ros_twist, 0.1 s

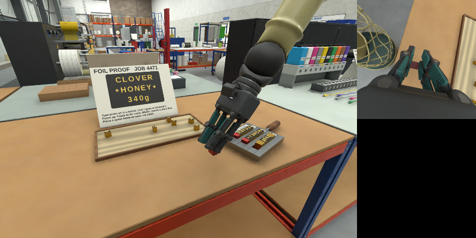R 469 -190 967, 12 55 -83, 98 -21 0, 20. Base. Camera 225 105 1210, 72 -55 -43, -61 -80 0

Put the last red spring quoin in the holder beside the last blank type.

twist: {linear: {x: -0.033, y: -0.196, z: -0.007}, angular: {x: -0.03, y: -0.01, z: 0.26}}
gripper: {position: 0.015}
cmd_vel: {linear: {x: 0.000, y: 0.000}, angular: {z: 0.00}}
